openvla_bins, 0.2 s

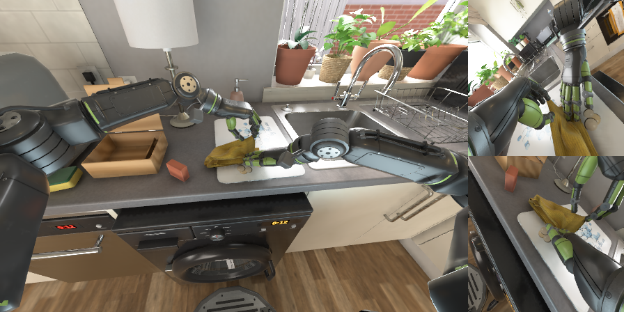R 100 73 486, -8 80 59, -60 -51 61, 29, tips 55 104 74, 26 141 100, 4 155 100, -18 144 98, -40 122 85. L 43 -66 498, 34 63 70, -93 33 14, 25, tips 15 -27 124, 21 -67 125, 4 -67 125, -12 -67 122, -27 -70 109. Base. Head -6 42. Camera 386, 0 -74 -67

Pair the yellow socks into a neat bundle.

128 128 128 128 128 128 72 128 128 128 128 128 128 128 127 129 128 129 127 128 128 128 128 127 126 128 128 128 68 128 128 128 128 128 128 128 128 128 128 128 128 128 128 128 128 128 128 128 128
